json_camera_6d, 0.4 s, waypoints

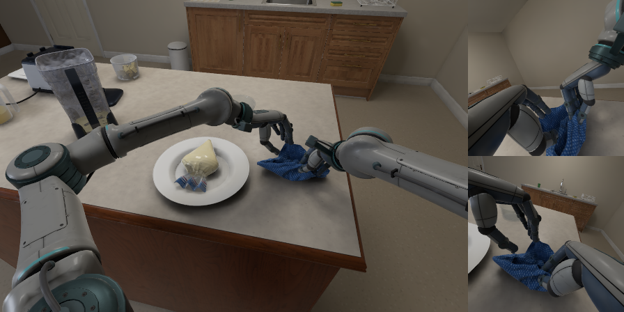R 184 33 647, -39 59 71, 31 -64 71, 0, tips 17 45 122, 21 58 122, 4 50 124, -13 48 119, -28 50 106. L 131 -30 650, 45 74 51, -77 61 -20, 31, tips 15 -24 122, 21 -69 123, 4 -70 123, -13 -71 120, -29 -74 108. Camera 1419, 0 -74 -68
{"right": {"position": [0.184, 0.033, 0.647], "rotation": [-0.866, -0.495, -0.066, 0.310, -0.637, 0.706], "gripper": 0.000, "thumb": [0.017, 0.045, 0.122], "index": [0.021, 0.058, 0.122], "middle": [0.004, 0.050, 0.124], "ring": [-0.013, 0.048, 0.119], "little": [-0.028, 0.050, 0.106]}, "left": {"position": [0.131, -0.030, 0.650], "rotation": [0.459, 0.298, -0.837, -0.767, 0.608, -0.205], "gripper": 0.031, "thumb": [0.015, -0.024, 0.122], "index": [0.021, -0.069, 0.123], "middle": [0.004, -0.070, 0.123], "ring": [-0.013, -0.071, 0.120], "little": [-0.029, -0.074, 0.108]}}

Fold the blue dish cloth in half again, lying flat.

{"right": {"position": [0.184, 0.033, 0.647], "rotation": [-0.867, -0.493, -0.066, 0.309, -0.637, 0.706], "gripper": 0.000, "thumb": [0.017, 0.056, 0.117], "index": [0.021, 0.053, 0.120], "middle": [0.005, 0.043, 0.121], "ring": [-0.013, 0.049, 0.119], "little": [-0.027, 0.050, 0.106]}, "left": {"position": [0.131, -0.030, 0.650], "rotation": [0.460, 0.297, -0.837, -0.767, 0.607, -0.206], "gripper": 0.036, "thumb": [0.015, -0.022, 0.122], "index": [0.021, -0.073, 0.123], "middle": [0.004, -0.073, 0.123], "ring": [-0.012, -0.074, 0.120], "little": [-0.028, -0.075, 0.107]}}
